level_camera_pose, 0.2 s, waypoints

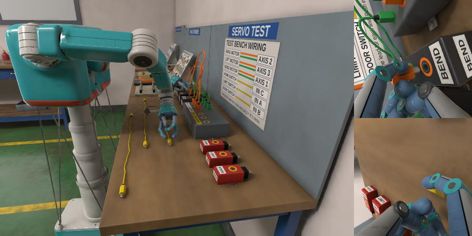R -29 387 741, 11 72 -69, 62 49 61, 0, tips 0 26 78, 25 0 124, 0 25 124, 15 0 92. L 62 332 1192, 76 53 -37, -65 61 -45, 0, tips 0 -26 79, 17 0 126, 0 -19 126, 15 0 92. Base. Camera 1256, 0 39 92, 100 0 0
R493597435511572431562549561000t500500500i500500500m500500500r500500500 L515583548576553463435561455000t500500500i500500500m500500500r500500500 B500500500

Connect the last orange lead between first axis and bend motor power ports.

R493598435511572431562549561001t500498507r505500490 L515584548t500502505i486500494m500514494r503500492
